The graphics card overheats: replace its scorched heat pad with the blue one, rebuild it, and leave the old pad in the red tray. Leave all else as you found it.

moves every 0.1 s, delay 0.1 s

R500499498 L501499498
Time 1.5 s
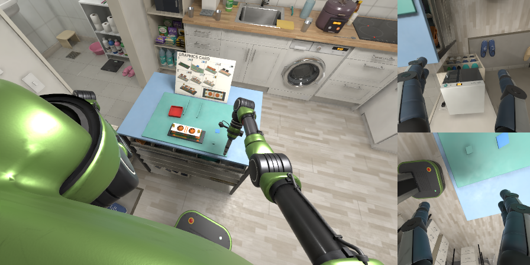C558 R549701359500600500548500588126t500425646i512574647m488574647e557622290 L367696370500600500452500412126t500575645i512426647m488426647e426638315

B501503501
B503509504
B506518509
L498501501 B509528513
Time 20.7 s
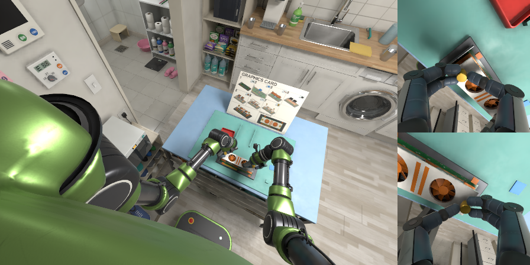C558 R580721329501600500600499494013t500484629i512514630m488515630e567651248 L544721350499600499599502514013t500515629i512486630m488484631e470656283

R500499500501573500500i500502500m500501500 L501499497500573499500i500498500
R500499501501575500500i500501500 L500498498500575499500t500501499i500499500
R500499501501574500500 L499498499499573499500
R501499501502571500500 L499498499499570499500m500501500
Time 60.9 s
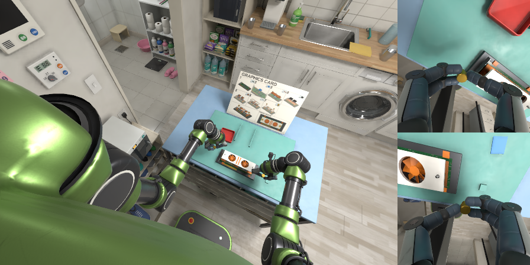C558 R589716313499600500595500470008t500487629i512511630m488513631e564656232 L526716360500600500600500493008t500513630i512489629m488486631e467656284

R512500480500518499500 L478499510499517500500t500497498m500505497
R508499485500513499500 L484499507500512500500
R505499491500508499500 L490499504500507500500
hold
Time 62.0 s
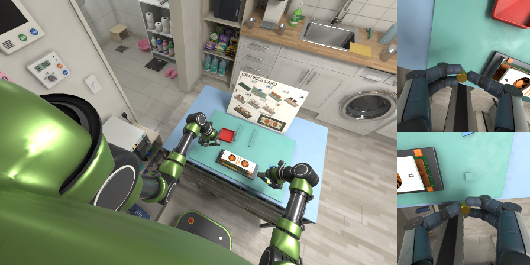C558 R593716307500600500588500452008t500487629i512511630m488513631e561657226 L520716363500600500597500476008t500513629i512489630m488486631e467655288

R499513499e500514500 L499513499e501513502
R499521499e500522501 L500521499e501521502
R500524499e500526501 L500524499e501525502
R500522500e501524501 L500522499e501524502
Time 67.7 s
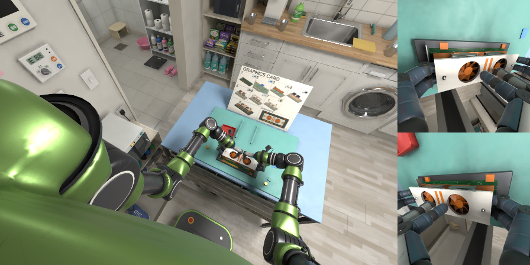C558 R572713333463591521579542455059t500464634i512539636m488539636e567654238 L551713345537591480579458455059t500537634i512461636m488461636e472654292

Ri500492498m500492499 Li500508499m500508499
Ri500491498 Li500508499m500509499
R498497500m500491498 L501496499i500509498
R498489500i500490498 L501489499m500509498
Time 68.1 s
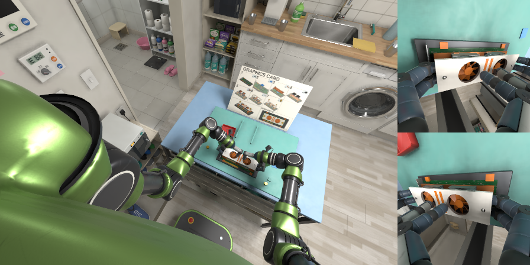C558 R572713333463591521579542455058t500464634i512538635m488538636e567654238 L551713345537591480579458455058t500537634i512462636m488462636e472654292

R498481500m500491498 L501481499i500509498m500509498
R498473500i500490498 L501474498m500510498
R498471500m500491499 L501471498i500509498
R498474500 L502474498
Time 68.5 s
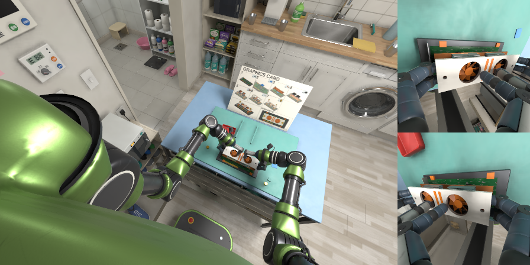C558 R573706333464591521579542455056t500464634i512536635m488536635e567655237 L551706346537591480579458455056t500537634i512464635m488463636e472654291

R498479501i500491499 L502479498m500509498
R501485504i500491499 L505485501i500509499m500509498
R505490508 L509490505
R513495516 L517496514
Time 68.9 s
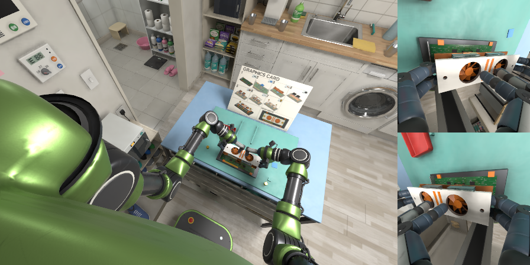C558 R574701334464591521579542455055t500464634i512536635m488536635e567654238 L552701347537591480579458455055t500537634i512465635m488464635e472654292

R520500523 L524501520
R522506524 L525506522
R519509522 L523509519
R516511518 L520511516i500506498
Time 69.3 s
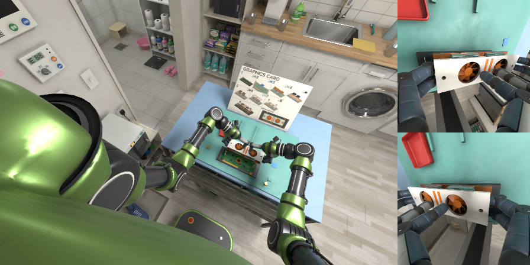C558 R581703341463591520579542455054t500464634i512535635m488535635e573651246 L559703353536591479579458455054t500537634i512466635m488466635e478650300

R514513517 L518513514i500505499
R514520516i500493499m500494499 L518520514m500506499
R514528516 L517528514
R510531512 L513531510i500504499
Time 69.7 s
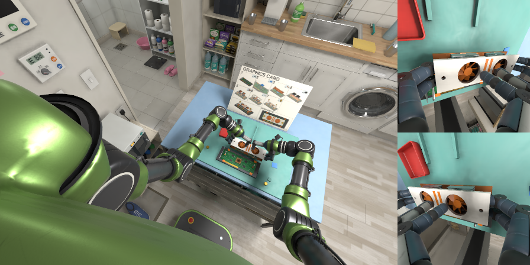C558 R587710347463591521579542455054t500464634i512535635m488535635e578647255 L565710359537591479579458455054t500537634i512466635m488466635e484646308

R504529507 L508529505
R500522502i500494499m500495499 L503522500m500505499
R498514499 L500514498i500504499
R500507498 L497507498
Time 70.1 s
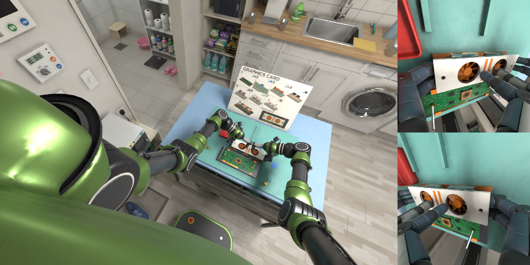C558 R588719348463591521579542455054t500464634i512535635m488535635e581644259 L566719360537591479579458455054t500537634i512465635m488466635e487642313

R502503497 L495503500
R504501497i500495499 L495502501i500503499m500504499
R504502497m500497499 L495503502i500501500m500502500
R504503497i500498499m500499499 L495504502
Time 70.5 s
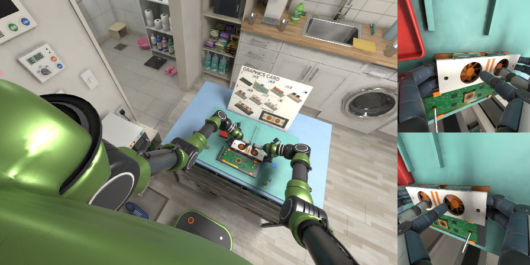C558 R589721348463591521579542455050t500464634i512531635m488531635e582643260 L565720361537591479579458455050t500537634i512470634m488470634e488641314

R504503497i500500499m500501500 L495504502i500497501m500498501
R505502497i500502500m500503500 L494503502i500495501m500496501
R505500497i500503501m500504501 L493501503i500493502m500494502
R506497497i500505501m500504501 L491499504i500491502m500492502
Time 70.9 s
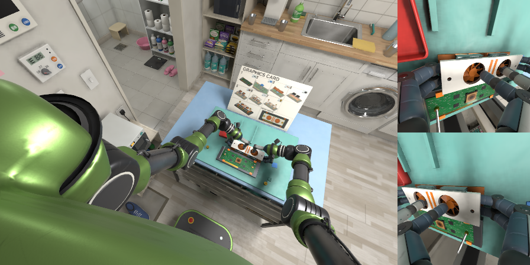C558 R591721347463591521579542455051t500464634i512531634m488532634e583642261 L564721362537591480579458455048t500537634i512471634m488473634e488641316

R505494496 L489496504i500490502m500490502
R503494497 Li500495501m500493501
L496495500i500499500m500498500
Li500502500
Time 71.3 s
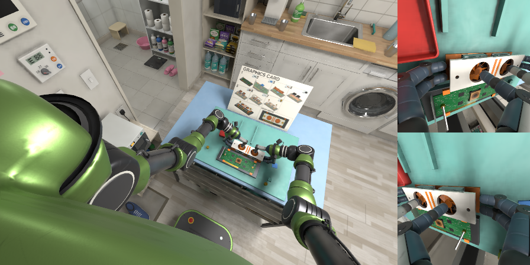C558 R593720346463591521579542455054t500464634i512535635m488535635e584643259 L562720363537591480579458455057t500537634i512462636m488463636e486642314

R500498498 Lm500501500
Lm500501500
Lm500501500
R501493499 L497494500
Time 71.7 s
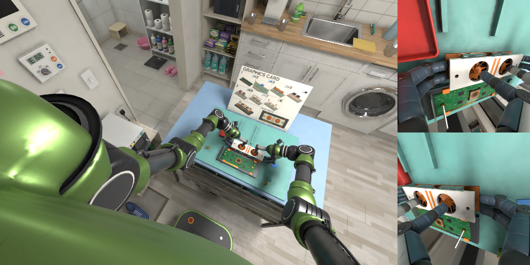C558 R593720346463591521579542455054t500464634i512535635m488535635e583643259 L562720363537591480579458455056t500537634i512464636m488464636e486641315

R503483497 L495485501
R509476494499499498500t500501500i500499500m500499500 L495477497501502501500t500498500i500501500m500501500
R515474490497496493500t500504499i500497499m500497499 L497474488502505504500t500495499i500503499m500503499
R524479485494493487500t500505496i500495496m500496496 L501478474504510508500t500495496i500505495m500505495
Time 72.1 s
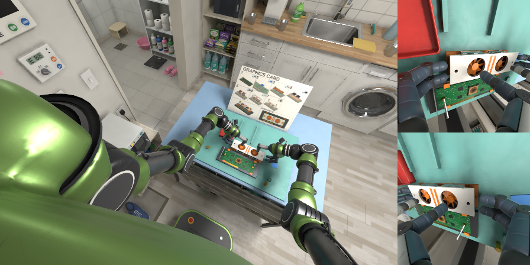C558 R596714344465592519580540456053t500465634i512534635m488534635e583645256 L561714363535591480578460453053t500535634i512465636m488465635e484644311

R533487481491490481500 L505486460507515511500
R538500478490489477500i500497497m500497497 L508498453509518513500t500496498i500504498m500504498
R538514479490489477500t500502498i500497498m500497498 L508510452510519513500t500500499i500499500m500501500
R531524482492491480500t500506499i500494499m500497499 L506519460508516511500t500499499i500504499m500504499
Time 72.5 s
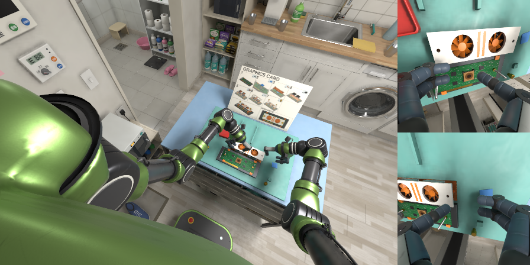C558 R608713337487599506592515463044t500469630i512530631m488530631e583644257 L562712349518597484572476435044t500530631i512470632m488470632e485648302

R521527487495493486500i500495500m500494500 L504523472506511507500t500494499m500502499
R511523492497496491500t500501500i500500501m500499500 L502520484503506504500t500494499m500504499
Rt500502499i500498500m500497499 L500512492i500505500m500505500
Rt500501500m500498500 L499504497501501500500t500499500i500501500m500501500
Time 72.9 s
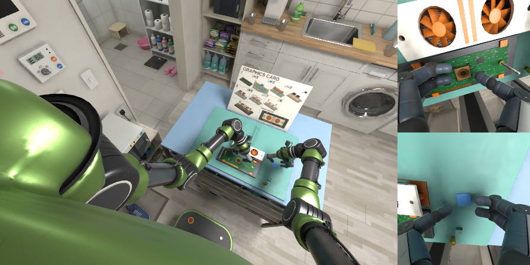C558 R614721334499600500595501469036t500473629i512526631m488527631e584643258 L563719342510599488567484427035t500526629i512473631m488473631e487648300

Rt500503499m500498499 Lt500497499i500503499m500502499
R499499499t500504499i500497499m500497500 Lt500499500i500502500m500502500
Rt500506498i500496499m500496499 Lt500498499m500502499
R499501499t500499501i500500501m500499500 Lt500497498i500503499m500504499
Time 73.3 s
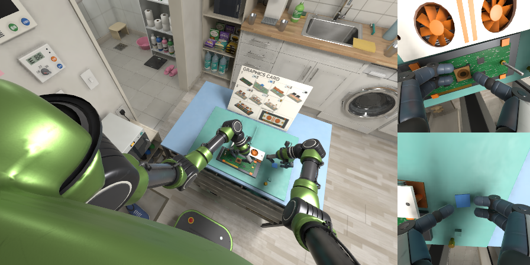C558 R614721334500600500595500469029t500477628i512523630m488523630e584643258 L563719341511599489567484427031t500524629i512476630m488476630e487648299

R499506498i500501501 L499503500t500499500i500501500m500501500
R498511497 L499506500t500501501
R498514497500501500500i500501500m500501501 L499508500
R498513498 L499507500
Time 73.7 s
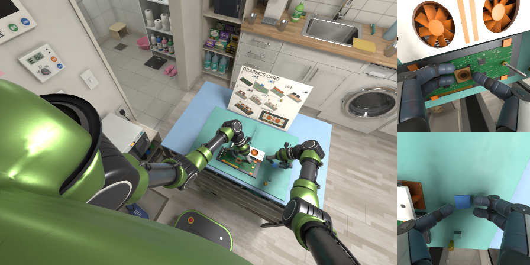C558 R614725333500600500595500468032t500475629i512524631m488523630e584643259 L563721341511599489567484427030t500524629i512477630m488477630e487648300

L499505499
R499503499
hold
hold
Rt500504500i500496500m500496500 Lt500496500i500504501m500504501
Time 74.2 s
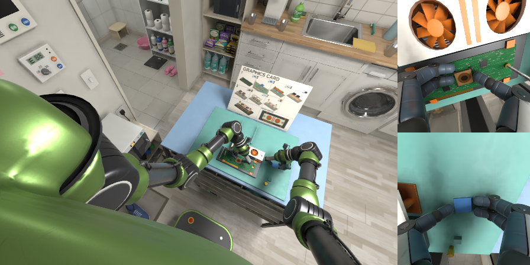C558 R614727333500600500595500468032t500475630i512524631m488524631e585643259 L563722342511599489567485427030t500524629i512477630m488477630e487648300

Rt500505500i500495500m500495500 Lt500495500
Rt500505500i500495500m500495500 Lt500495500i500504500m500504500
Rt500505500i500495500m500495500 Lt500495500i500505500m500505500
Rt500505500i500495500m500495500 Lt500495500i500505500m500505500
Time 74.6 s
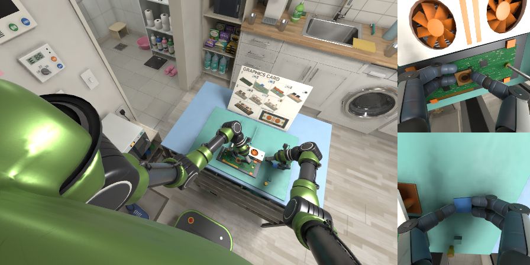C558 R614727333500600500595500468022t500480629i512519631m488519631e585643259 L563722342511599489567485427021t500519629i512482630m488480630e488648300

Rt500505500i500495500m500498500 L500500499t500495500i500505500m500500501
Rt500505500i500500499m500500499 Lt500500499i500505500
Rt500505500 Lt500500499i500505500
Rt500501499i500497498m500497499 Li500505500
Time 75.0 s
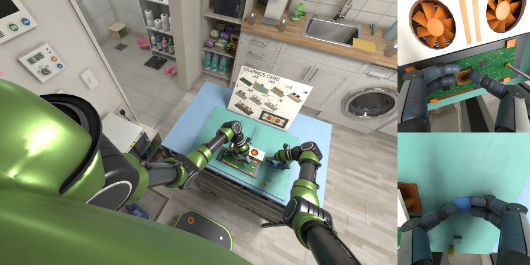C558 R614726333500600500595500468019t500483630i512519631m488519631e585643259 L563722342511599489567485427017t500517629i512487630m488480631e488648300

Rt500503497i500494498m500495498 Li500505500
Rt500503497m500494498 Li500505500
Li500505500
Rm500496499 Li500500499m500501500
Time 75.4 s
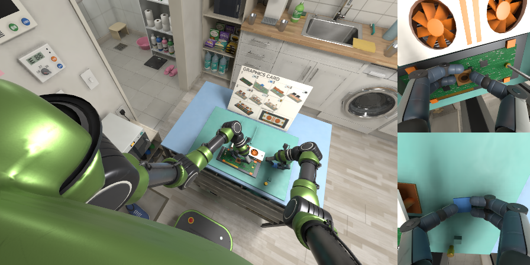C558 R614727333500600500595500468019t500482629i512518631m488518631e585643259 L563722342510599489567485427014t500518629i512493631m488480630e488648300

Lt500497499i500500499m500502499
Lt500496498i500500499m500503499
hold
hold
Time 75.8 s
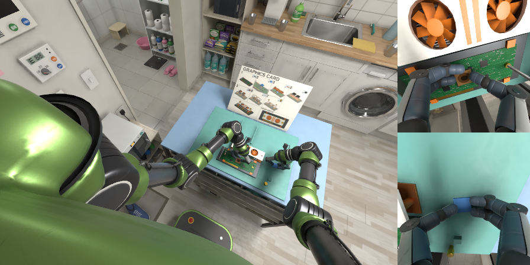C558 R614727333500600500595500468019t500482629i512518631m488518631e585643259 L563722342511599489567485427014t500517629i512493630m488480630e488648300

R499499499 L499499499
R499498499 L499498499
R499496499 L499496499m500504499
R499494500 L499494500t500498499m500503499
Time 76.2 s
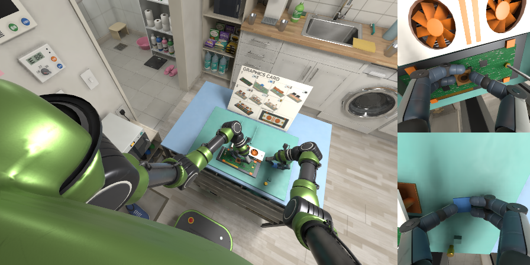C558 R614726333500600500595500468019t500481629i512518631m488518631e584643259 L563722341511599489567484427013t500517629i512494630m488479631e487648300

R499491500 L499491500i500499500
R499490499 L499490499t500499500
R499491499 L499492499
hold
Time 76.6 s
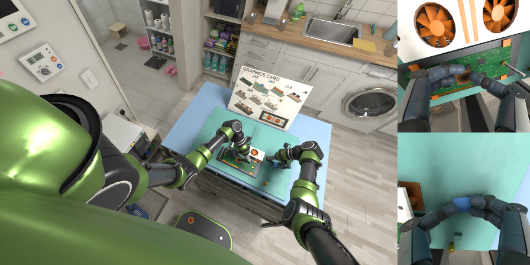C558 R614724333500600500595500468019t500481629i512518631m488518631e584644258 L563719341511599489567484427014t500517629i512493630m488480630e487648299

hold
hold
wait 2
R495492499 L498491503500497500500
R489484500 L497484508500494501500
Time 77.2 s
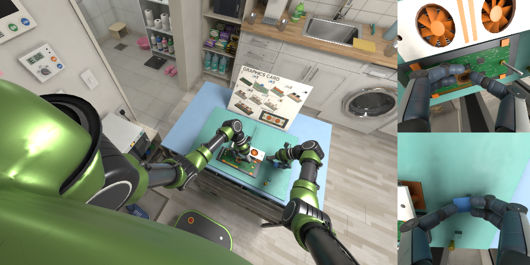C558 R614723333500600500595500468019t500481629i512518631m488518631e583644258 L563719341511599489567484427014t500517629i512493630m488480630e486648299

R479475501500502499500 L495482517501487501500
R470470502500503499500 L493487525502482502500
R462468503499504499500 L491492534502475503500
R457470504499504499500 L490496541502470503500
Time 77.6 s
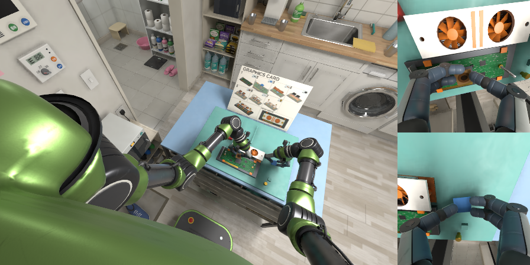C558 R606715334501600500594499466019t500481629i512518631m488518631e577648253 L562714348511599491578486438014t500517629i512493630m488480630e485649300

R452476504499505499500 L489498547502466504500
R449484504499505499500 L488499549502465504500
R447493504500506499500 L488500550502464505500t500498499i500501500
R446500505500506498500 L488501550502464505500t500497498
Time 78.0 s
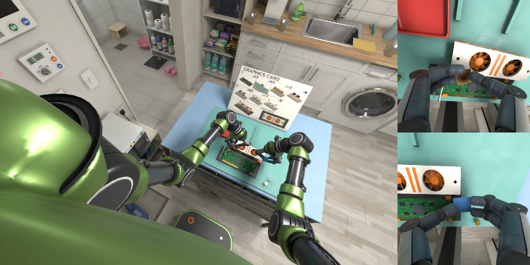C558 R591707336502600499592497460019t500481629i512518631m488518631e570651250 L559714364508600497596491473014t500517629i512493630m488480630e485647304

R447509504500506499500 L489503549502464505500m500503499
R449516504500505499500 L489504547501466504500t500496498
R453522503499504499500 L490506542501470504500i500501500m500504499
R458524503499504499500 L492507535500475503500
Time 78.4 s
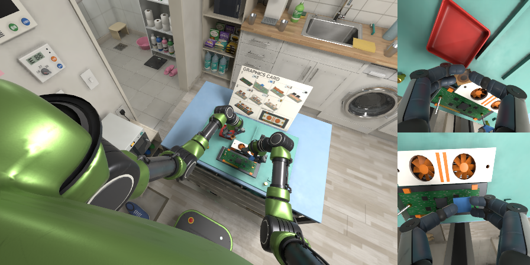C558 R573711338504600498589495454019t500481629i512518631m488518631e564652247 L555715382503600499599497515013t500517629i512494630m488480630e487644310

R469523502500503499500 L494509525500481503500
R480521501 L496510517501487502500
R490513499501501500500 L498507508501493501500
R496506499 L499503503t500498499m500504499
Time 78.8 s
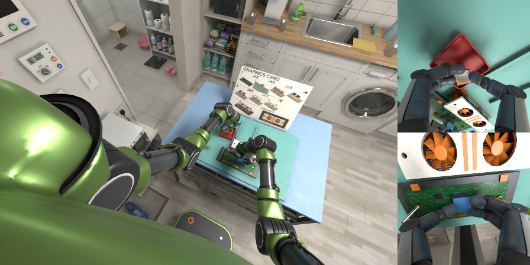C558 R563719339506600497587494451019t500481629i512518631m488518631e561652247 L553718390500600499593500536013t500516629i512494629m488480631e490640315

Lt500499500i500499500m500503499
hold
Ri500496499m500496498
hold
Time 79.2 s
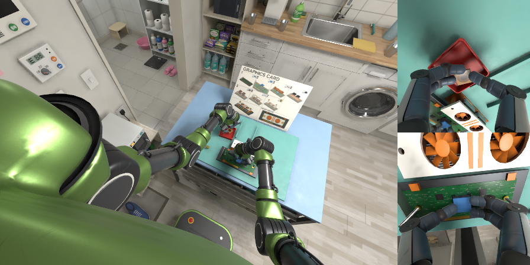C558 R562720339505600497587494451019t500481629i512518631m488518631e561652247 L553719391500600500593500537013t500517629i512494630m488480631e490640315

R500500499 L500501498
R500502498500501500500 L501504498
R500503498 L501507498500501500500
R500504498500501500500 L501509498
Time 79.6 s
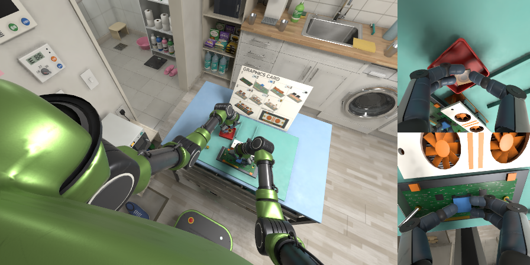C558 R562720339505600497587494451019t500481629i512518632m488518631e561652247 L553720391500600500593500537013t500517630i512493630m488480631e490639316

R498503499 L500510499
R497502501 L500510499
R496500501 L499509499
L499506499
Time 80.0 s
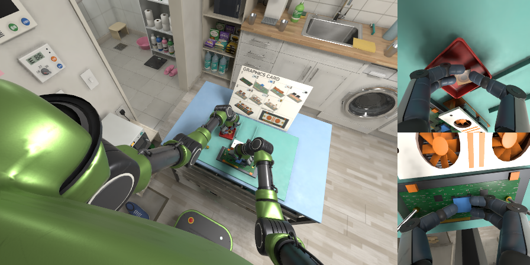C558 R562722339505600497586494450019t500482629i512518632m488518631e561652247 L554724391500600500593500536013t500517630i512493630m488480631e491638317

Rt500502499i500498499m500498499 L500503499m500501499
R498499500t500499500i500499500m500499500 L500501499t500501500m500501500
Rt500498501i500501500m500501500 Lt500502500i500498500m500498500
Rt500496500i500503499m500502499 Lt500503500i500497500m500497500
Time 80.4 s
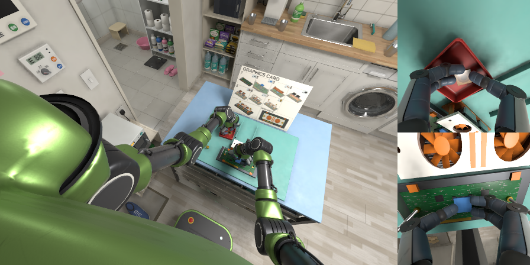C558 R561722339505600497587494450020t500482629i512519632m488519632e561652247 L554725391500600500593500536014t500517630i512493630m488480631e492638318

Rt500495500i500504499m500504499 Lt500504500i500495500m500495500
Ri500504500 Li500488501
Rt500497500i500503500m500503500 Li500488501m500499500
Lm500503500
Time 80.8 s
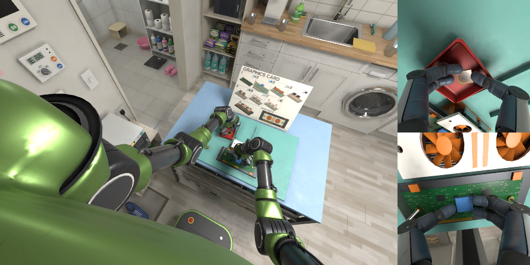C558 R561722339505600497587494450028t500477629i512523632m488522631e561652247 L554725391500600500593500536023t500521630i512486630m488476631e492638318

Lt500501500m500503500
Ri500500499
R500498499m500500499 L499496499
R500496499 L499490499
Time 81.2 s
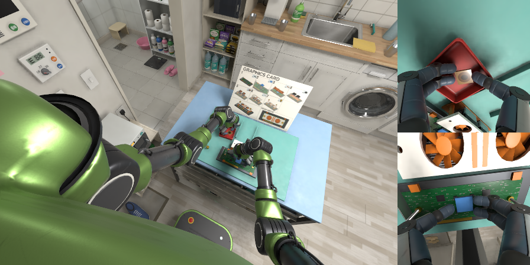C558 R561722340505600497586494450030t500476629i512523631m488524631e561652247 L554725391500600500593500536026t500522630i512480630m488479631e492638318

R500494499 L499484499i500499500
R500492499 L500479499
R499493499 L499481498
hold
